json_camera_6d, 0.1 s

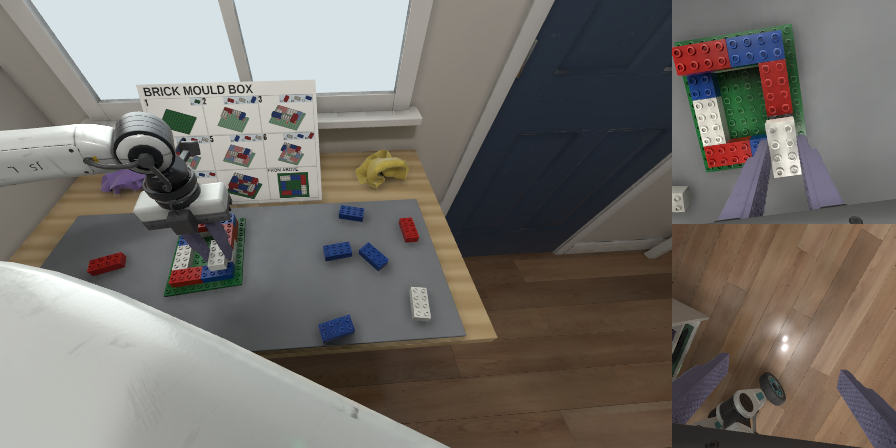R 539 317 270, 0 63 78, 39 72 -58, 128. L -244 59 532, 0 63 78, 99 -13 11, 30. Base. Head 22 51. Camera 530, 0 -63 -78
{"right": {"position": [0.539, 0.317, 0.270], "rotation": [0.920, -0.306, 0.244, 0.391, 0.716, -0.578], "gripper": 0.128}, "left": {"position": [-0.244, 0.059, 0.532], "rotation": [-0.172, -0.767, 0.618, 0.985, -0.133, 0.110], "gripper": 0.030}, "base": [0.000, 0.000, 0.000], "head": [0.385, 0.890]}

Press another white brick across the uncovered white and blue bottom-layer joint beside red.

{"right": {"position": [0.539, 0.317, 0.270], "rotation": [0.920, -0.306, 0.244, 0.391, 0.716, -0.578], "gripper": 0.128}, "left": {"position": [-0.244, 0.065, 0.539], "rotation": [-0.173, -0.767, 0.618, 0.985, -0.133, 0.110], "gripper": 0.021}, "base": [0.000, 0.000, 0.000], "head": [0.383, 0.890]}
